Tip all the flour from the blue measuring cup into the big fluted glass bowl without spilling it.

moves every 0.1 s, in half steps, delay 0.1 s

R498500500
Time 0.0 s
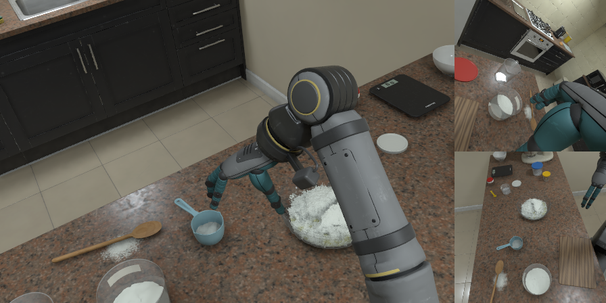C540 R493629366499600500403499525081t513490603i518589604m503589605e539639314

Rt500499500i500502500
Rt500493497i500508496m500505498
Rt500486492i500514492m500512493
Rt499483489i500519487m500518489
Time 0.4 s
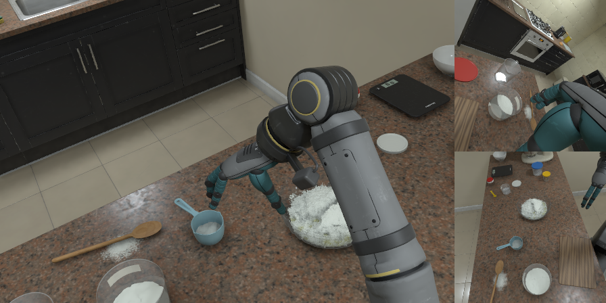C540 R493629366499600500403499525081t512486602i518592603m503592604e539639314

Rt500485488m500513490
Ri500511491m500511491
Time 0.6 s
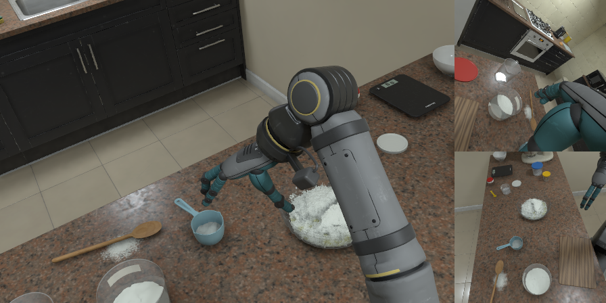C540 R493629366499600500403499525081t512475595i518603597m503603597e539639314

Ri500505495
Ri500502498
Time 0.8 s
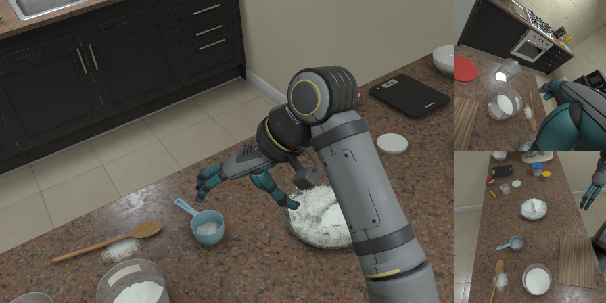C540 R493629366499600500403499525081t512470590i518610591m503609592e539639314

hold
R499502504500504502500
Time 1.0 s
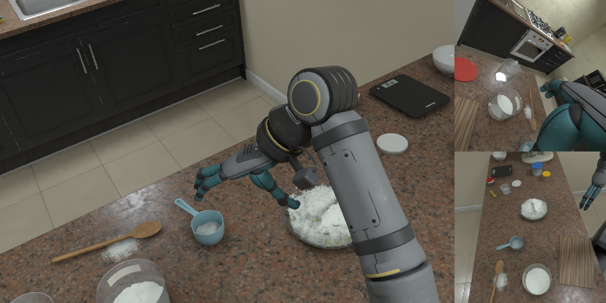C540 R493629366499600500403499525081t513469589i518610590m503611591e539639314

R498504510499508504500
R497512519497518509500
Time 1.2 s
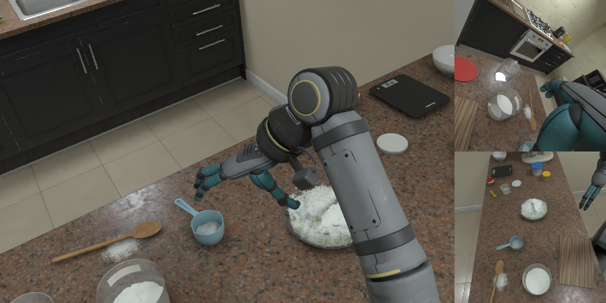C540 R493629366499600500403499526081t513469589i518610590m503611591e539639314

R494520529496528515500
R493528535497536521500
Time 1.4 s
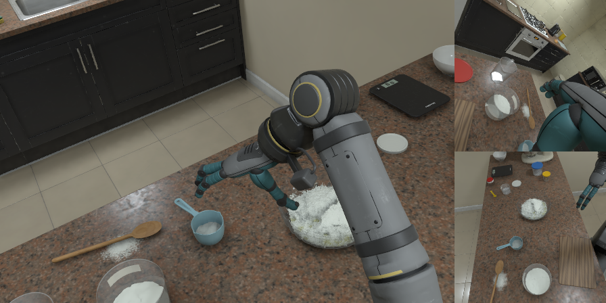C540 R492630368496600499405497531081t513469589i518610590m503611591e540639312

R494534541497540523500
R493540544497542523500
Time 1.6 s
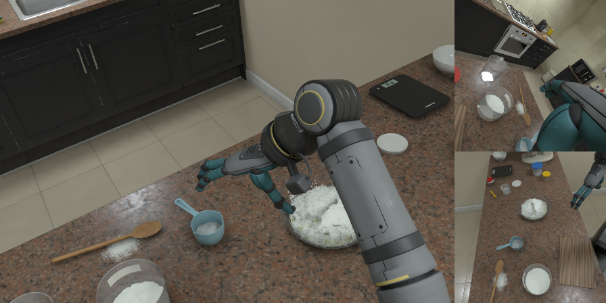C540 R492632371490599499410491542081t513469589i518610590m503611591e541638308

R493544544497542523500
R491548544497542523500
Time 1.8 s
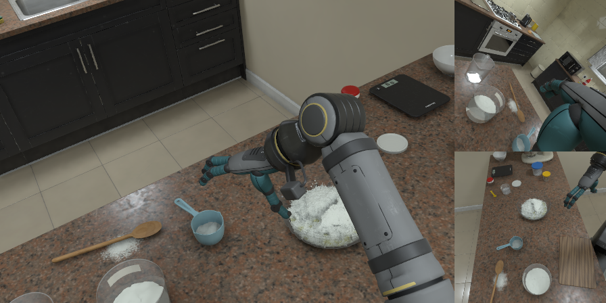C540 R491636375483599500416486553081t513469589i518610590m503611591e543637304

R491550546500542524500
R489554548500542524500
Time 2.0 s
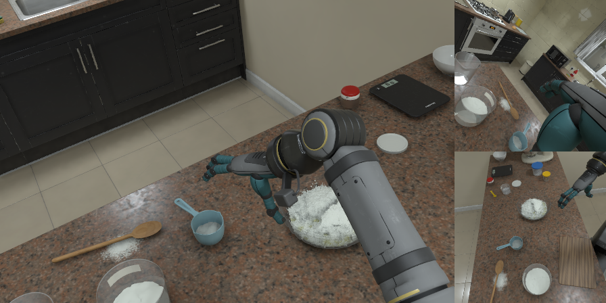C540 R490640378476597501425481563081t513469589i518610590m503611591e545636300

R489558548500542524500
R489562548500540524500
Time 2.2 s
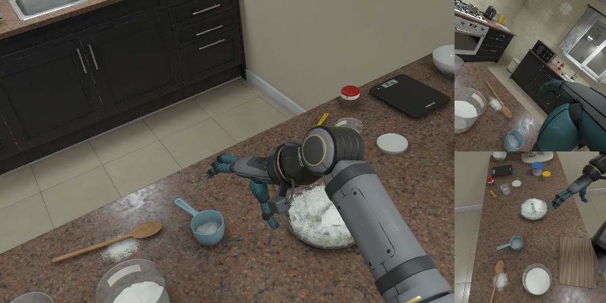C540 R489645383469595504435476572081t513469589i518610590m503611591e546636297

R491566548500540524500
R491568548500540524500
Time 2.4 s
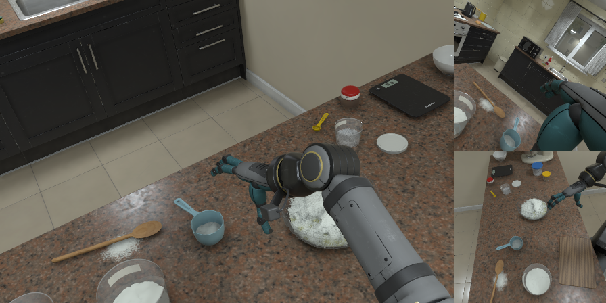C540 R488650387463593508446472579081t513469589i518610590m503611591e547636294

R492570550500542524500
R492572550500540526500
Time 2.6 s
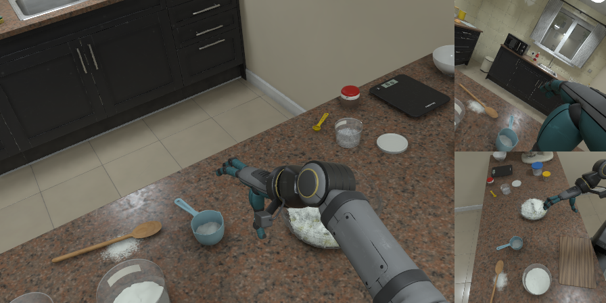C540 R487656391458590512458469585081t513469589i518610590m503611591e547636293

R490574550500540526500
R490578550502540526500
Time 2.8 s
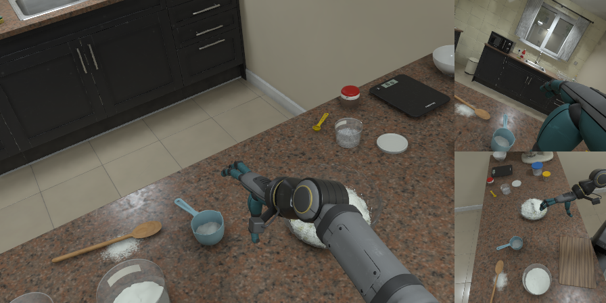C540 R486662396453586518471466589081t513469589i518610590m503611591e547636293

R490582552502540526500
R490584552500538528500
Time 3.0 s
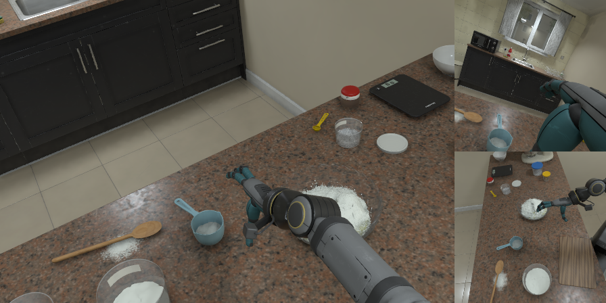C540 R485668401448582524485464592081t513469589i518610590m503611591e546636294

R490586554500540528500
R490590554500540528500
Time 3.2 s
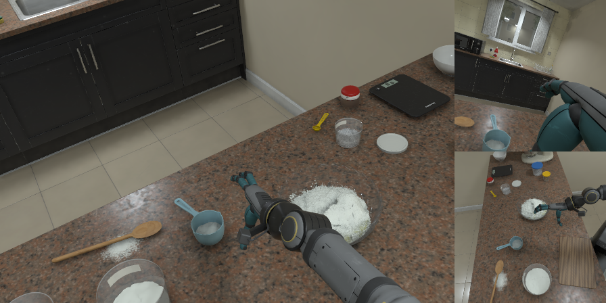C540 R484675405444578530498463593081t513469589i518610590m503611591e545636296

R488592552500538528500
R485592549501536530500e459512563
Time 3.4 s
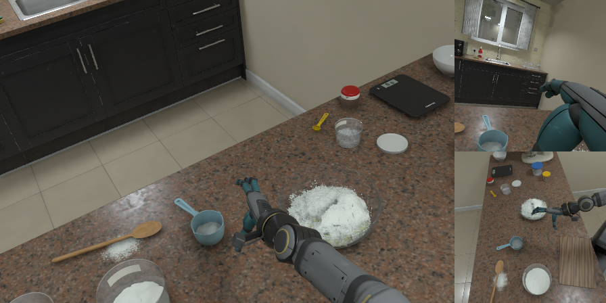C540 R483683410442573536513464592081t513469589i518610590m503611591e543636301

R485590547501536532500
R484588543501534532500
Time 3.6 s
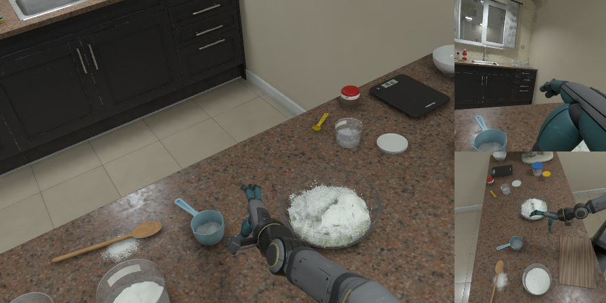C540 R482691415440568542526466590081t513469589i518610590m503611591e541637306

R487586545501536532500
R487586545501534532500
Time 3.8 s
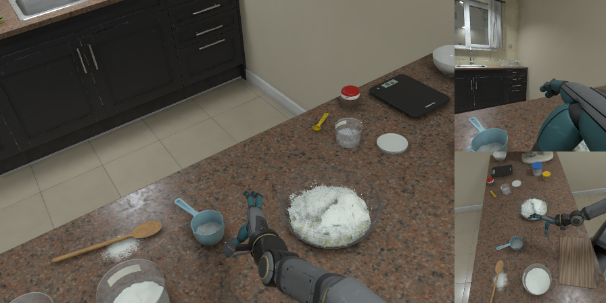C540 R481698419438562549538469587081t513469589i518610590m503611591e536639312

R486586543499534533500
R486584539497534535500
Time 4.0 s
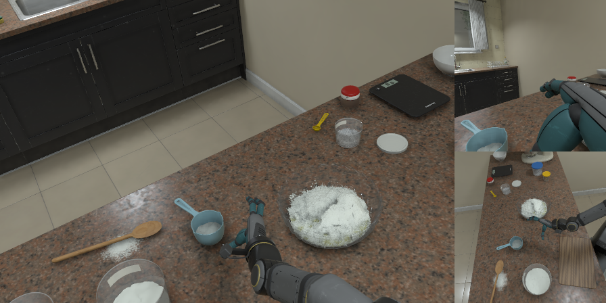C540 R480705423438556555550474583081t513469589i518610590m503611591e531642318

R487578536497534535500
R487572532497532535500
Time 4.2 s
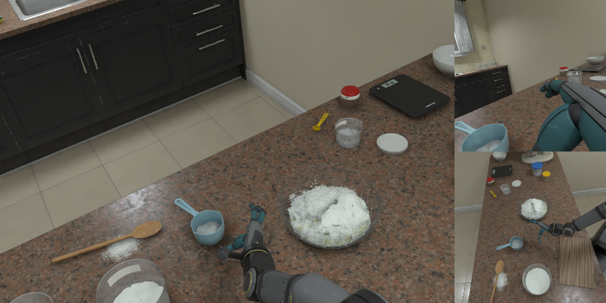C540 R479712427438550561560480577081t513469589i518610590m503611591e526646324

R486566528495532535500
R487552520495526531500
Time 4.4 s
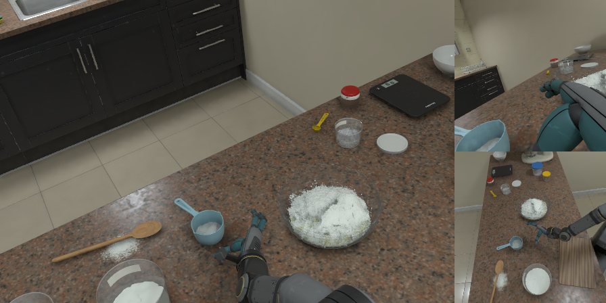C540 R478718430439544566569488571081t513469589i518610590m503611591e522650328

R492536513495520523500
R495518507498512512500
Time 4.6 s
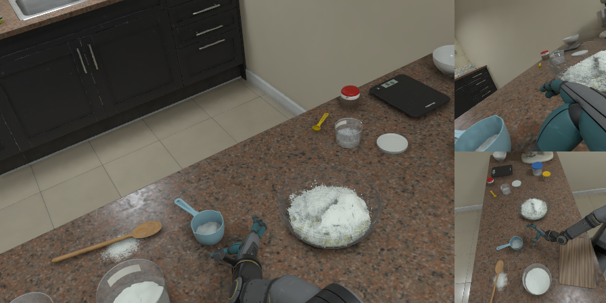C540 R477723432441539570575496566081t513469589i518610590m503611591e519654332

R496508503499506506500
hold
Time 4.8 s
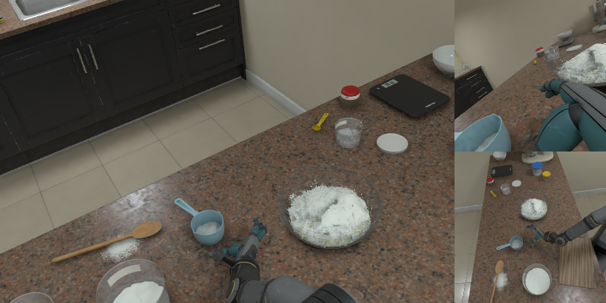C540 R476724432442538572578499563081t513469589i518610590m503611591e518656333

hold
Rt500501501i500498502m500499501
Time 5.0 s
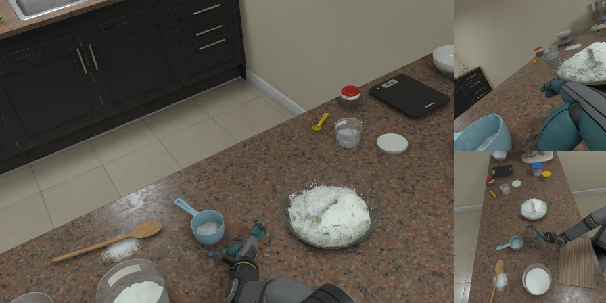C540 R476724432442537572578500563081t513469589i518610590m503611591e518657333

R491502505t500506505i500492506m500494505
R480508513t500511509i500487509m500488509
R460518530t500511508i500490507m500488509
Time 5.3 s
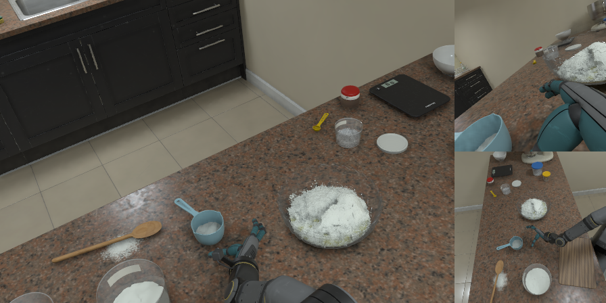C540 R476724432442537572578500563081t513470590i518608592m503610592e517657334

R447524547t500508506i500494504m500495504
R440528554i500496502m500495503
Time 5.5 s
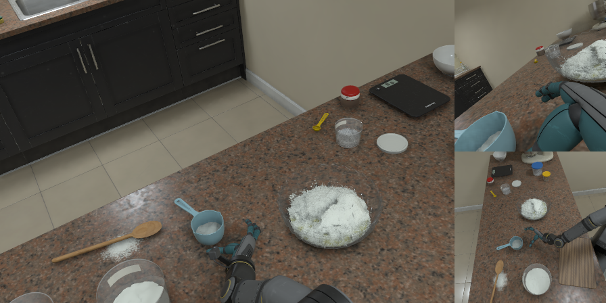C540 R474725434442537572578500563081t513475595i518601597m503603597e516659335

R444528553t500502502i500499501m500499501
R454524546t500499499i500494503m500495502
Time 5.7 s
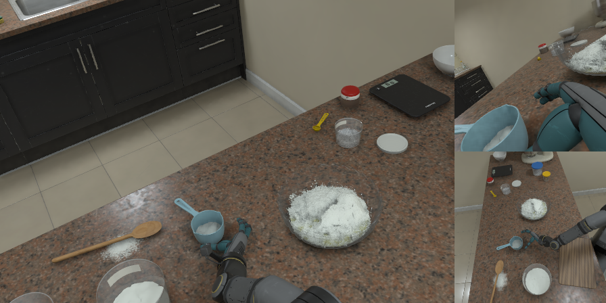C540 R468728439442538572578500563081t513481599i518598599m503599600e513665338

R465520538t500494496i500499501m500498501
R479512523t500500499
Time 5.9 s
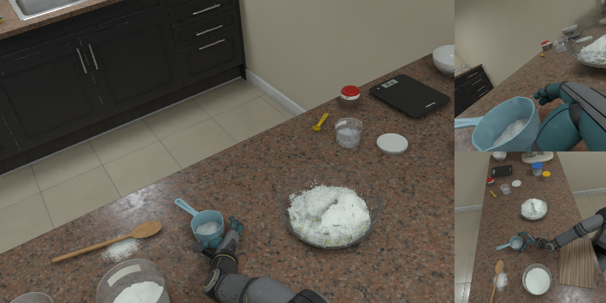C540 R463730443442538572578500562081t513482600i518596600m503597601e510671341

Rt500507503i500496502m500498501
Rt500519507i500488504m500494502
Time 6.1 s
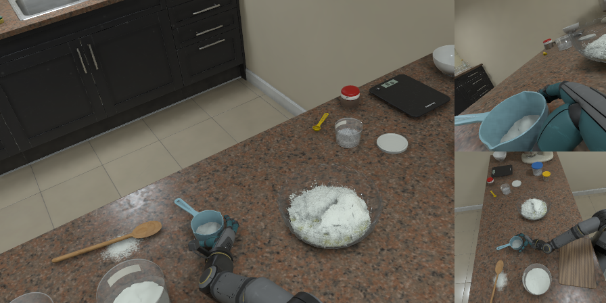C540 R461732446442538572578500563081t513478597i518595601m503596602e509675342

Rt500502501i500501499m500501500
Rt500496498
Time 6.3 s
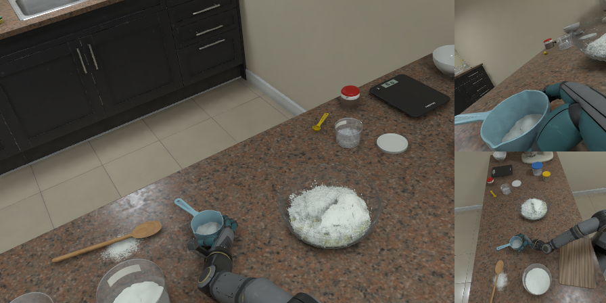C540 R461732446442538572578500563081t513486601i518591603m503594602e509675342

Rt500492497
Rt500498499i500501500m500498501
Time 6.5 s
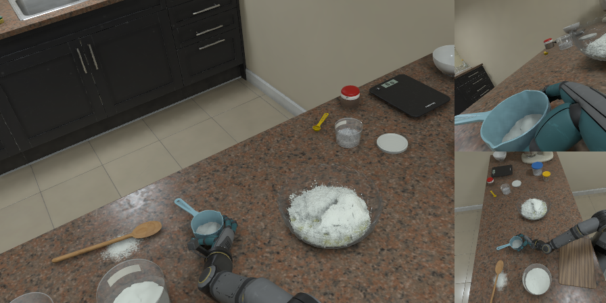C540 R461732446442538572578500563081t513487601i518592602m503595602e509675342

R500500502t500503502i500497502m500495503
R498500502t500504503m500495503
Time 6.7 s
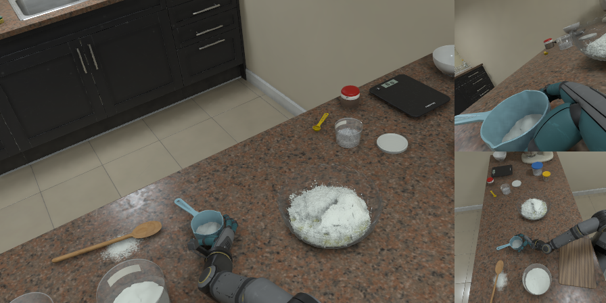C540 R461732446442538572578500563081t513483600i518595600m503596602e509675342

Ri500496502m500495502
Rt500505502i500496502m500494501
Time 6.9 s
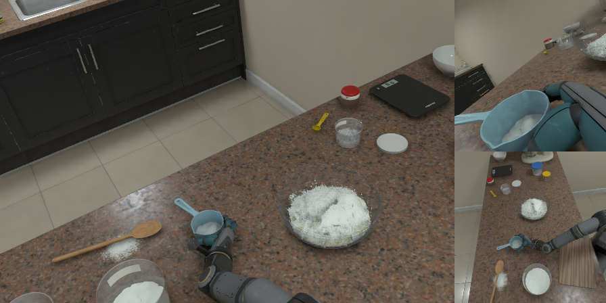C540 R461732447442538572578500563081t512486601i518593602m503592604e509675342

Rt500506502i500496502
Rt500506502m500495500
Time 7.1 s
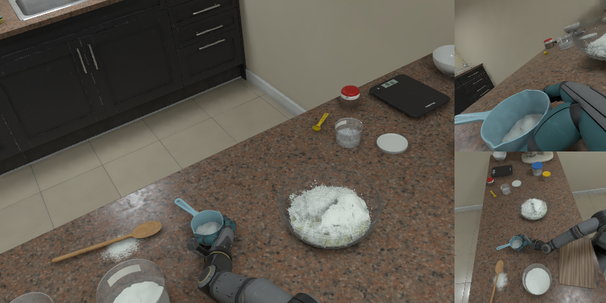C540 R461732447442538572578500563081t512487602i518591603m503589605e509675343

Rt500503501i500497501m500495500
Rt500498499i500502499m500495500
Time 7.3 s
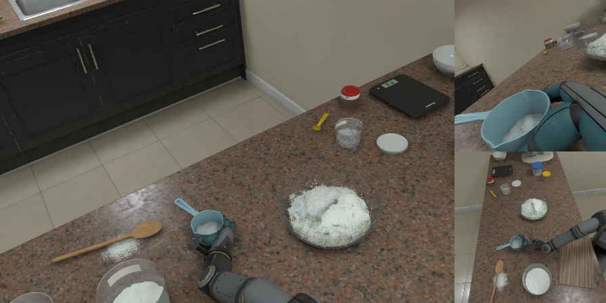C540 R461732447442538572578500563081t513491604i518589604m503586605e509675342

Rm500495500
Rt500501500i500501499m500499500
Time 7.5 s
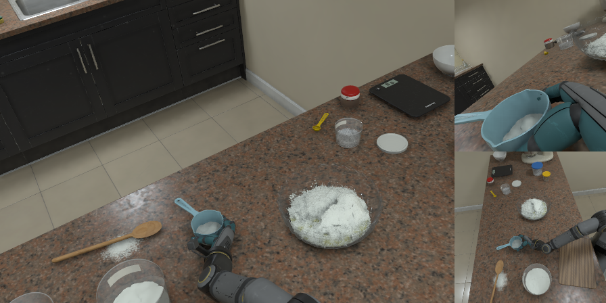C540 R461732447442538572578500563081t512491604i518588604m503583605e509675342

Rt500509503i500495502m500497501
R502498498t501518504i500490503m500495500
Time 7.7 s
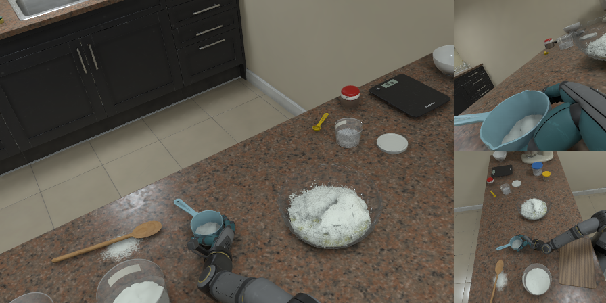C540 R461732447442538572578500563081t512490603i518590603m503581605e509675342

Rt501520503i500488503m500493500
Rt500520503i500488503m500487499
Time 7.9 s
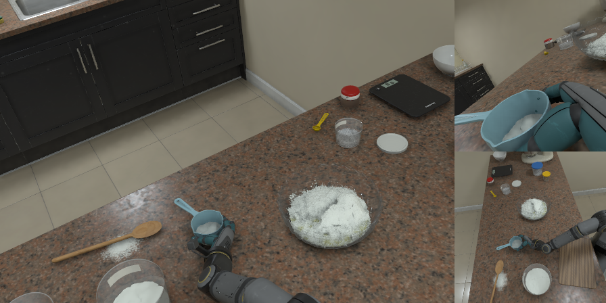C540 R461732447442537572578500563079t513494604i518587605m503582605e509675342

Rt500520502i500486503m500486499
hold
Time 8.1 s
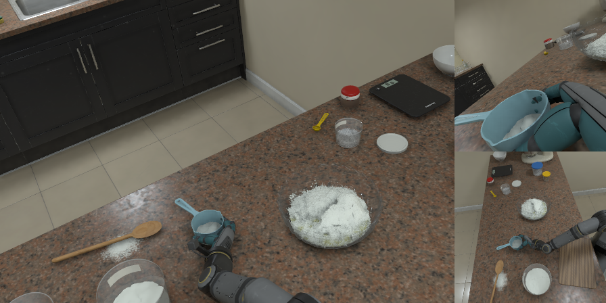C540 R461732446442537572578500563075t513496605i518585605m503582605e509675342

hold
R498490498
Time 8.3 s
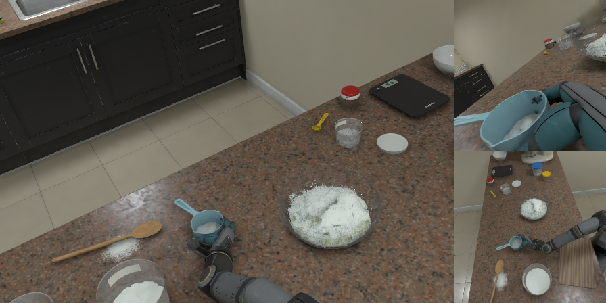C540 R461732446442537572578500563075t513495605i518585605m503581605e509675342

R498474498
R500446500
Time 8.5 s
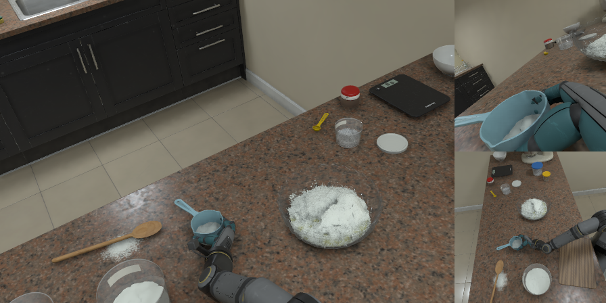C540 R461732446442537572578500563075t513495605i518584606m503581605e509675342

R502430502
R502440502
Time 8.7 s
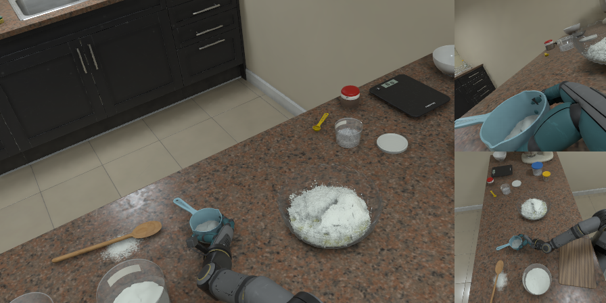C540 R461728446442538572578500563075t512495605i518584606m503581605e510673342

hold
Ri499490502
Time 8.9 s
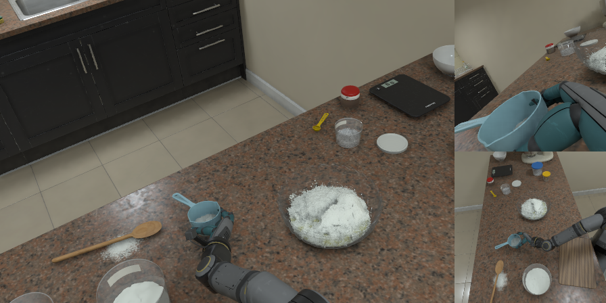C540 R461722447442538572578500563074t512495605i518583606m503580605e511670341

hold
hold
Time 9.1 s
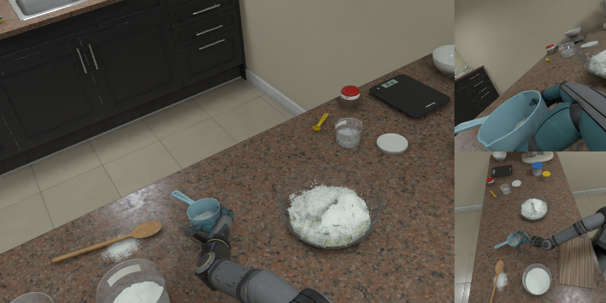C540 R461721447442538572578500563074t512495605i518583606m503580605e511669340

hold
hold
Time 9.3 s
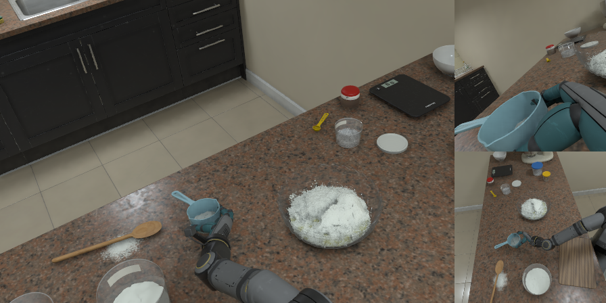C540 R461721447442538572578500563074t512495605i517583606m503580605e511669340

hold
R510472496500510500500
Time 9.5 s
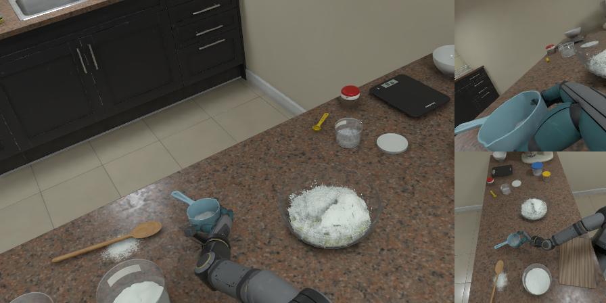C540 R461721447442538572578500563074t512495605i517583606m503580605e511669340

R522446497500520500500
R542424496500532500500
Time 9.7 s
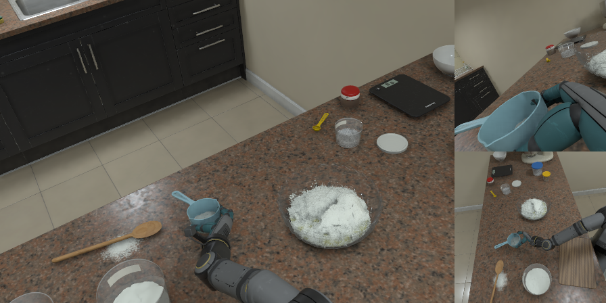C540 R461720447443538573579500562074t512495605i517583606m503580605e512669340

R560420495500538500500
R581424498500540500500
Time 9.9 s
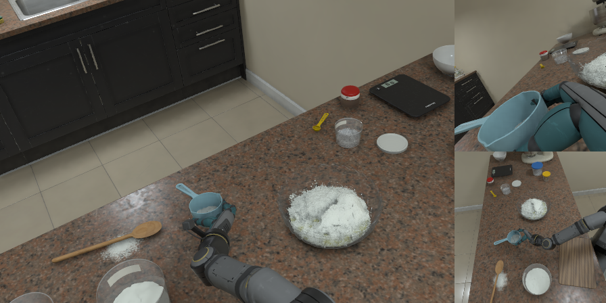C540 R463715446447537576582500557074t512495605i517583606m503580605e512666339

R593434498498538500500
R599448501495536509500
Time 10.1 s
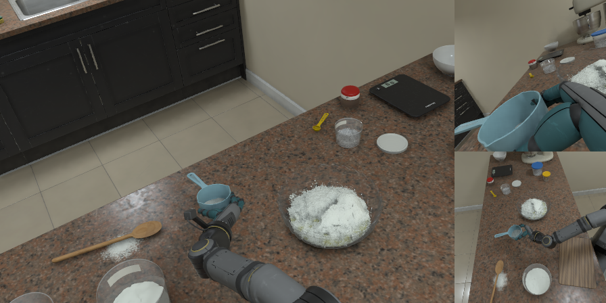C540 R469708446456537582588500547074t512495605i517583606m503580605e514663337

R599462501491532518500
R591474500488526526500
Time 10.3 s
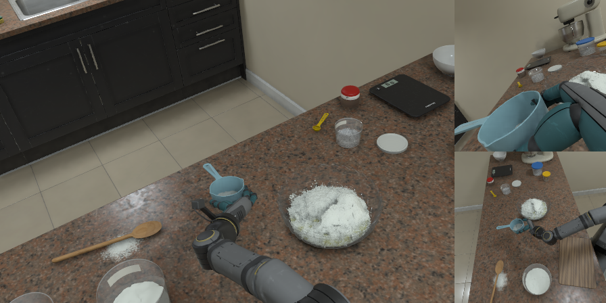C540 R480702446467538587594501535074t512495605i517583606m503580605e516660336

R583482499485522531500
R579488500485520535500t499520503i500490502m501489500
